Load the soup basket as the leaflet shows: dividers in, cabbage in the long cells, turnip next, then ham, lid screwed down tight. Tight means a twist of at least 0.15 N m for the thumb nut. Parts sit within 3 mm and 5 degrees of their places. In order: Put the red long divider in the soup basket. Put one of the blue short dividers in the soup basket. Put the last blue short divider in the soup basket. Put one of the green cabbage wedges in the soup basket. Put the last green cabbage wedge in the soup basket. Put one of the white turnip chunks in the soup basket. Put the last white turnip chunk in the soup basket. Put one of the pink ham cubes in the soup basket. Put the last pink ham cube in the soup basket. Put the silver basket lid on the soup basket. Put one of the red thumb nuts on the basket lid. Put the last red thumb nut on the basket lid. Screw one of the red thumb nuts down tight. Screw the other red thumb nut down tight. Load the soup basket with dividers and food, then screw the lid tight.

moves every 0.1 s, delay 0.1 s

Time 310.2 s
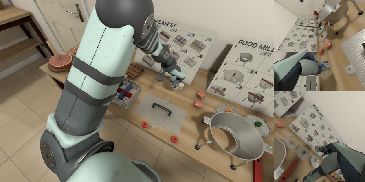C553 R623574276499600500561501579080t513490603i518589604m503589605r489590602e586515191 L543611348501599513400500509000t534458597i517468557m504468558r491459598e491519302 E538552

L443500507500511500500
L445500506500510500500
L447499507500510500500
L447499507500510500500
L447499507499510501500
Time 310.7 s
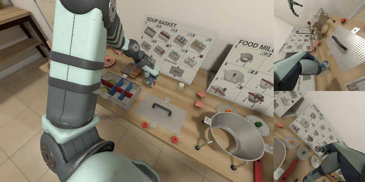C553 R624574276499600500561501579080t513490603i518589604m503589605r489590602e586515190 L514611352504599513404500528000t534458597i517468557m504468558r491459598e475517310 E538552

L447499508499510501500
L447499509500511500500
L453501508500511500500
L460504506500509501500
L472509504500505501500
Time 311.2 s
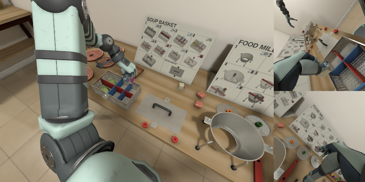C553 R624574276499600500561501579080t513490603i518589604m503589605r489590602e586515190 L487611356506599512411500546000t534458597i517468557m504468558r491459598e460520316 E538552

L482512502500502500500
L491509501
hold
hold
hold
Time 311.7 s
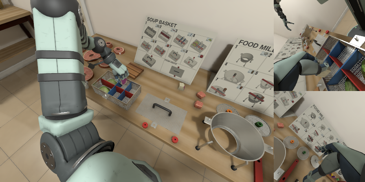C553 R624574276499600500561501579080t513490603i518589604m503589605r489590602e586515190 L478615357507599511414500550000t534458597i517468557m504468558r491459598e456524320 E538552

hold
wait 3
L501499498
hold
hold
hold
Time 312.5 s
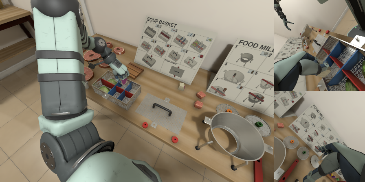C553 R624574276499600500561501579080t513490603i518589604m503589605r489590602e586515190 L478615357506599511414500550000t534458597i517468557m504468558r491459598e456524320 E538552

L501500498500498500500
L501501498500495500500
L501502498500494500500
L501505497500496500500
L501511498500498500500
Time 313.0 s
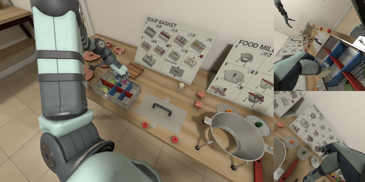C553 R624574276499600500561501579080t513490603i518589604m503589605r489590602e586515190 L479616357506599512410500545000t534458597i517468557m504468558r491459598e457524320 E538552

L500517499
L500519500
L499518500
L499515499
L499511499
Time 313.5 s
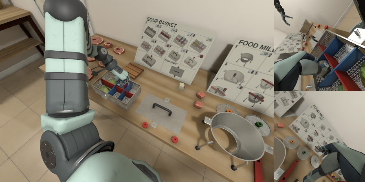C553 R624574276499600500561501579080t513490603i518589604m503589605r489590602e586515190 L479625357505599511410500544000t534458597i517468557m504468558r491459598e458528323 E538552

L500508499501500500500
L500508499
L500508499
L500507499
L500505499
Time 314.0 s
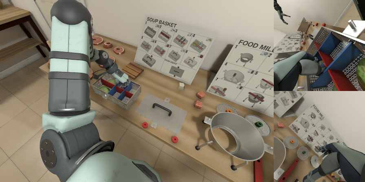C553 R624574276499600500561501579080t513490603i518589604m503589605r489590602e586515190 L479630357505599512410500544000t534458597i517468557m504468558r491460598e459531326 E538552

hold
hold
hold
hold
Lt510502499r499499500
Lt511501499
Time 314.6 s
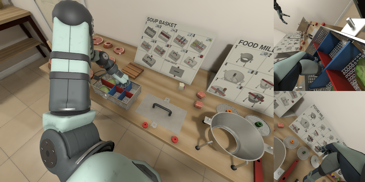C553 R624574276499600500561501579080t513490603i518589604m503589605r489590602e586516190 L479631357506599512410500544000t535458597i517468557m504468558r491460598e459532327 E538552

Lt509499498r498499501
Lt505496496
L500499498t504499497r499497502
Lt504502498r500497502
Lt503505499r501497501
Lt502507500r502497500
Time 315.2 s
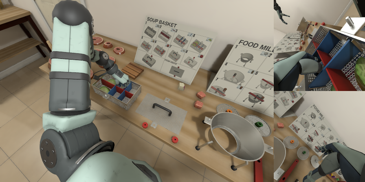C553 R624574276499600500561501579080t513490603i518589604m503589605r489590602e586515190 L479631357506599512410500544000t542457595i517468557m504468558r490460599e459532327 E538552

Lt502506500r502497499
Lt501504499r501496499
Lt500501498r499495500
Lt500497497r498494502
L499499500t500496497r498493504
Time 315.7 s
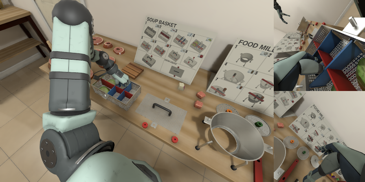C553 R624574276499600500561501579080t513490603i518589604m503589605r489590602e586515190 L479631357505599512410499543000t542458593i517468557m504468558r492461596e459532327 E538552

L500494501r497493505
L501488501r497495504
L501480499r497499503
L501473498r500504500
L501469498r502508496
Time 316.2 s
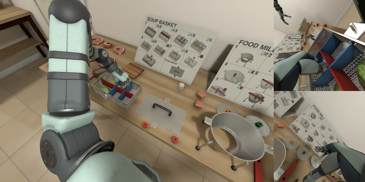C553 R624574276499600500561501579080t513490603i518589604m503589605r489590602e586515190 L479627357505599512410500544000t540454590i517468557m504468558r488455601e459529324 E538552

L504469498t498501501r503509494
L517474499500499500500t493501502r502503497
L533481501500498500500t492501503r500498500
L545489502500497500500t494500502
L551495502500496500500r500497501
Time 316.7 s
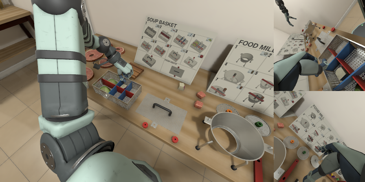C553 R624573276500600500561501579080t513490603i518589604m503589605r489590602e586515190 L487613358505599512409499542000t535455592i517468557m504468558r491463597e461521318 E538552

L553498503500496500500t498500500
L553499504500497500500t499500500
L555500504500497499500
L556500504500497499500
L554500502500496499500
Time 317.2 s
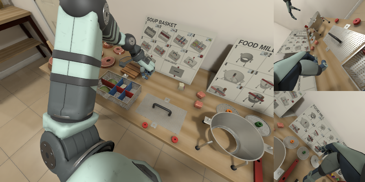C553 R624574276499600500561501579080t513490603i518589604m503589605r489590602e586515190 L515611360504599512407499537000t532455593i517468557m504468558r491460598e473523317 E538552

L553499501501496500500
L552499501501497500500
L551499502500497499500
L551499502500496499500
L550502502501496499500
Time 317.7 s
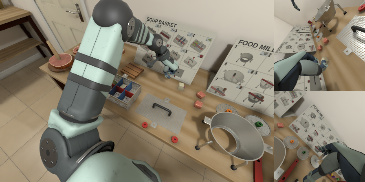C553 R623574276499600500561501579080t513490603i518589604m503589605r489590602e586515190 L544612362503599512405499531000t532455593i517468557m504468558r491460598e486530318 E538552

L543512501501497499500
L531523501
L517529502500499500500
L505528502
L499517500
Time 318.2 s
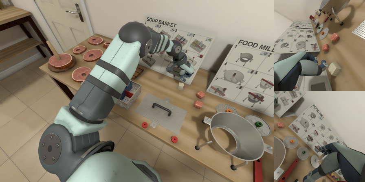C553 R623574276499600500561501579080t513490603i518589604m503589605r489590602e585515190 L564620363503599512403499526000t532455593i517468557m504468558r491460598e496542321 E538552

L498505499
hold
hold
hold
hold
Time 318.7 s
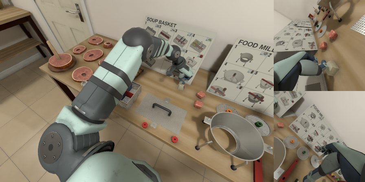C553 R623574276499600500561501579080t513490603i518589604m503589605r489590602e586515190 L565625363503599513403500526000t532455593i517468557m504468558r491460598e497545322 E538552

L498500500
hold
hold
L498499499
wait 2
Lt503495499
Lt508496499
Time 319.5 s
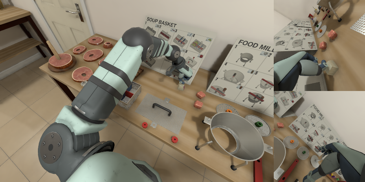C553 R623574276499600500561501579080t513490603i518589604m503589605r489590602e586515190 L564625363503599513403499526000t532455593i517468557m504468558r491460598e497545322 E538552

Lt509497499
Lt509500500
Lt508500499
Lt507500499
Lt505500499
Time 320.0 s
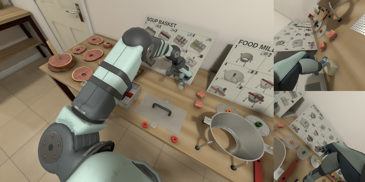C553 R623574276499600500561501579080t513490603i518589604m503589605r489590602e586515190 L564625363503599513403499526000t544452592i517468557m504468558r491460598e497545322 E538552

hold
hold
L499509500t500502501
L500517500t500502501
L500519499500501500500
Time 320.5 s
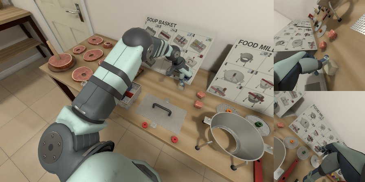C553 R623574276499600500561501579080t513490603i518589604m503589605r489590602e586515190 L564626363503599513403500526000t549452591i517468557m504468558r491460598e498546322 E538552

L501516499
L499511498
L498506496
hold
L499499498t500501500
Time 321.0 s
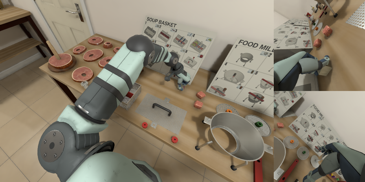C553 R623574276499600500561501579080t513490603i518589604m503589605r489590602e586515190 L564634362503599512404499527000t549454592i517468557m504468558r491460598e499550323 E538552

hold
hold
hold
L498498499t500499500
L498497499
hold
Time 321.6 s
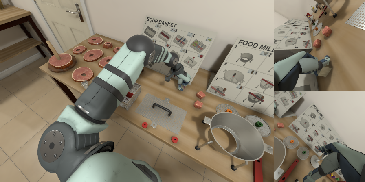C553 R623574276499600500561501579080t513490603i518589604m503589605r489590602e586515190 L564634362503599512404499527000t549454592i517468557m504468558r491460598e499550323 E538552

Lt500501500
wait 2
Lt493500503
L499499499
Lt493500502
Lt494501502
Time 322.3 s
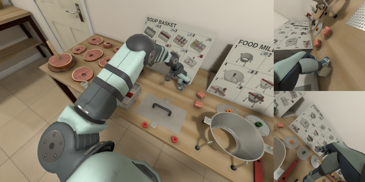C553 R623574276499600500561501579080t513490603i518589604m503589605r489590602e586515190 L564633362503599512404499527000t544455594i517468557m504468558r491460598e499550323 E538552

Lt494501502
Lt494500502
Lt493501502
Lt493503502r500501500
Lt493504503
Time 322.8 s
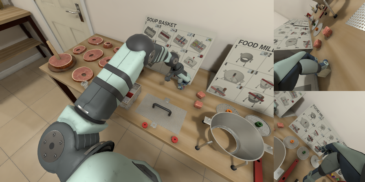C553 R623574276499600500561501579080t513490603i518589604m503589605r489590602e586515190 L565633362503599513404499527000t536456597i517468557m504468558r491459598e499550323 E538552

Lt493504502r500503499
Lt493503502
Lt493502502r500503498
L498497500
L498485500
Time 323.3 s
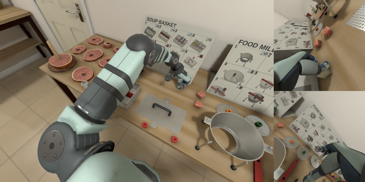C553 R623574276499600500561501579080t513490603i518589604m503589605r489590602e586515190 L565633362503599512404499527000t534460598i517468557m504468558r490460598e499550323 E538552

L498469499
L496456498
L491452498
L475462495500502500500
L459477493500503500500
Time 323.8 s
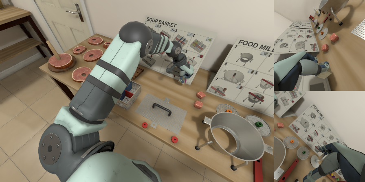C553 R623574276499600500561501579080t513490603i518589604m503589605r489590602e585515190 L563617362503599513404500527000t534462599i517468557m504468558r490460598e495539320 E538552

L449489491500504500500
L446495490500505500500
L444498489500505500500
L443500489499505500500
L443500488499504500500
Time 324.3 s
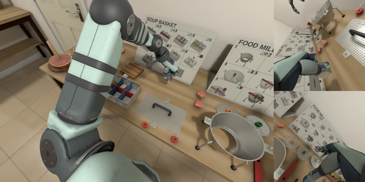C553 R623574276499600500561501579080t513490603i518589604m503589605r489590602e586515190 L538610357504599513406500534000t534462599i517468557m504468558r490460598e484525315 E538552

L443500488500504501500
L443500488500505501500
L443500488500505500500
L443500488500504500500e481495498
L443501488500504501500
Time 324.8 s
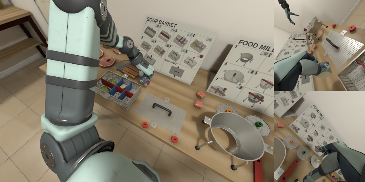C553 R624574276499600500561501579080t513490603i518589604m503589605r489590602e586515190 L508610351506599513409500541000t534462599i517468557m504468558r490460598e471518312 E538552

L444501488499505501500
L446500489499505501500
L451501490500505500500
L457504491500504500500
L468510494500503501500
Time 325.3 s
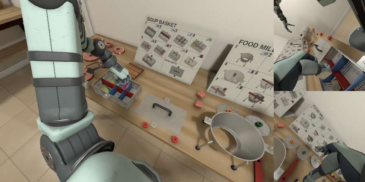C553 R624573276499600500561501579080t513490603i518589604m503589605r489590602e586515190 L479611345507599512413500549000t534462599i517468557m504468558r490460598e460516312 E538552

L479513496
L490509498
L497503499
hold
hold
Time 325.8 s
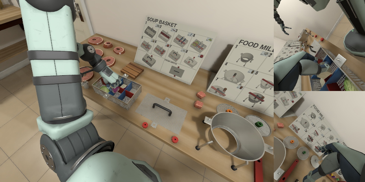C553 R624573276499600500561501579080t513490603i518589604m503589605r489590602e586515190 L469615343506599512414500551000t534462599i517468557m504468558r490460598e457519314 E538552

hold
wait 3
L500499498
hold
hold
L500499499
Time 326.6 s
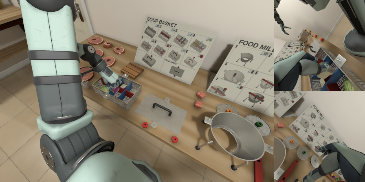C553 R624573276499600500561501579080t513490603i518589604m503589605r489590602e586515190 L469615343506599512414499551000t534462599i517468557m504468558r490460598e457519314 E538552

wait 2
L502500498500497500500t494488496r501500500
L503500497500494500500t492487495
L503500497500494500500t489487495r502501499
L503502498500494500500t487493497r501503498
L502509498500496500500t485497499r501506496
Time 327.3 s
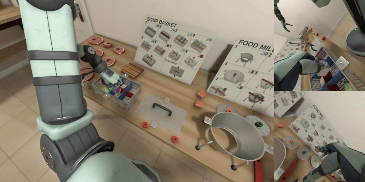C553 R624573276499600500561501579080t513490603i518589604m503589605r489590602e586515190 L471616343505599512410499545000t534452595i517467557m504468558r491457599e458518313 E538552

L500516498t485501500r500508495
L499520499
L499520499
L500516499
L500511499
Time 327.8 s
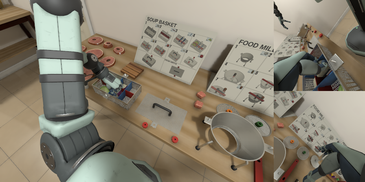C553 R624573276499600500561501579080t513490603i518589604m503589605r489590602e586515190 L471625342505599512409500542000t531454594i517468558m504468558r489459598e458522318 E538552

L499508499
L499509499
L500509499
L500508499
L500505499
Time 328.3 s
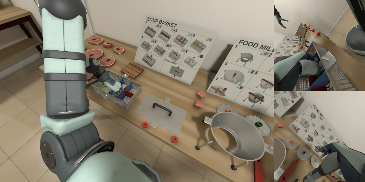C553 R624573276499600500561501579080t513490603i518589604m503589605r489590602e586515190 L471630342505599512409499542000t531454594i517468558m504468558r489459598e458526322 E538552

hold
hold
hold
hold
Lt502506505r502502499
Lt502507505
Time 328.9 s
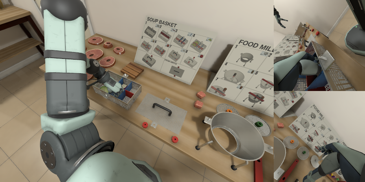C553 R624573276499600500561501579080t513490603i518589604m503589605r489590602e586515190 L471631342505599512409499542000t531454594i517468558m504468558r489459598e458527323 E538552

Lt501507504r502503499
Lt497503502r502504498
Lt493498499
Lt490497500r500503499
hold
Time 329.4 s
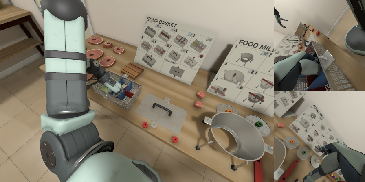C553 R624573276499600500561501579080t513490603i518589604m503589605r489590602e586515190 L471631342505599512409499542000t536461598i517468557m504468558r492461598e458527322 E538552

Lt493492498r498499500
Lt491490497r498498499
Lt489492497
Lt489497499r499501498
Lt489502501r501503497
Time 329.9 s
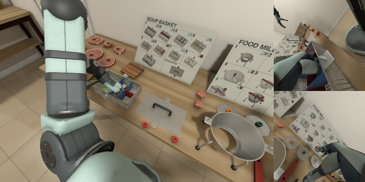C553 R624573276499600500561501579080t513490603i518589604m503589605r489590602e586515190 L471631342505599512409499542000t532453595i517468557m504468558r489457599e458527322 E538552

Lt490505502r503506496
hold
L500499499t500502503r502504500
Lt499497500r501505500
Lt503493495r501505500
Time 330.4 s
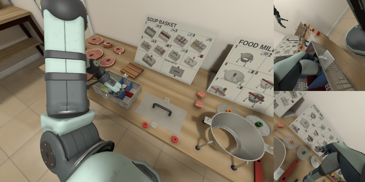C553 R624573276499600500561501579080t513490603i518589604m503589605r489590602e586515190 L471631342505599512409499542000t535458597i517468558m504468558r491459598e458527322 E538552

Lt501495496r500505499
Lt500498497r500504498
Lt500501498r499500497
Lt501503499r498495499
Lt501502499r498493500
